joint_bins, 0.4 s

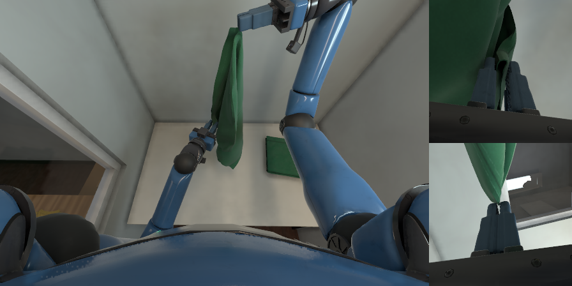R joints 8 61 95 102 -106 -23, 535 -68 802, -17 97 -18, -99 -17 0, 3. L joints -26 -9 130 -1 -41 1, 527 6 436, 89 -41 -18, 42 91 0, 16. Torso joints 844. Base. Head 0 57. Camera 101 0 956, 54 0 -84, 0 -100 0

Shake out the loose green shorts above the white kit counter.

128 128 128 128 128 128 13 128 128 128 128 128 128 5 128 128 128 128 128 128
